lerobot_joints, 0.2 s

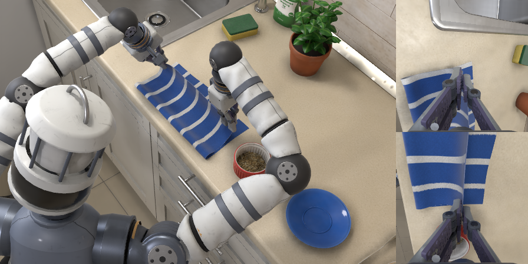R joints 159 54 74 96 -71 -109 -9, 410 -319 66, 5 -13 -99, 76 -64 12, 1. L joints 143 -13 75 34 -64 -72 92, 589 -112 64, 40 -29 -87, 60 -64 48, 2. Torso joints 355. Camera -342 -306 1048, 58 5 -81, 14 -99 4
{"right_j1.pos": 159.2, "right_j2.pos": 54.4, "right_j3.pos": 73.6, "right_j4.pos": 96.5, "right_j5.pos": -70.7, "right_j6.pos": -109.4, "right_j7.pos": -9.3, "right_grip.pos": 1, "left_j1.pos": 142.8, "left_j2.pos": -12.9, "left_j3.pos": 75.4, "left_j4.pos": 34.1, "left_j5.pos": -63.7, "left_j6.pos": -71.9, "left_j7.pos": 91.8, "left_grip.pos": 1, "t1.pos": 355.4}

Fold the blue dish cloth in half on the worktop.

{"right_j1.pos": 156.8, "right_j2.pos": 55.5, "right_j3.pos": 72.0, "right_j4.pos": 94.4, "right_j5.pos": -73.2, "right_j6.pos": -106.5, "right_j7.pos": -12.8, "right_grip.pos": 0, "left_j1.pos": 140.4, "left_j2.pos": -13.4, "left_j3.pos": 73.3, "left_j4.pos": 35.7, "left_j5.pos": -65.7, "left_j6.pos": -64.9, "left_j7.pos": 93.8, "left_grip.pos": 0, "t1.pos": 355.5}
